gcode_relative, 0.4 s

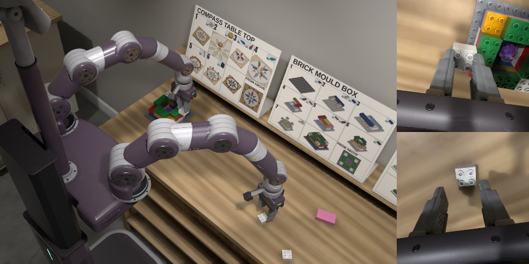R 400 -507 73, 0 -1 -100, 29 96 0, 44. L 533 35 115, -1 0 -100, -6 100 0, 25. Base. Camera -408 -893 1448, 49 44 -75, 68 -73 2

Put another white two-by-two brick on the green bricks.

T2 G91 G1 X43.2 Y33.3 Z-1.5 A-0.1 B0.0 C-1.0 S21.1
